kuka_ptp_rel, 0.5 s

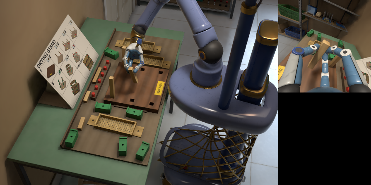R joints 35 43 25 118 53 74 -51, 402 145 200, -18 96 -22, 97 14 -19, 14, tips 0 -23 147, 8 7 143, -8 7 144. Torso joints 529. Base. Camera -87 1312 1420, 24 -63 -74, -93 -36 0

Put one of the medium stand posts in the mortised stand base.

PTP_REL {A1 -0.64, A2 16.99, A3 2.30, A4 -1.82, A5 1.10, A6 -3.81, A7 -19.41}
GRIP(0.1)
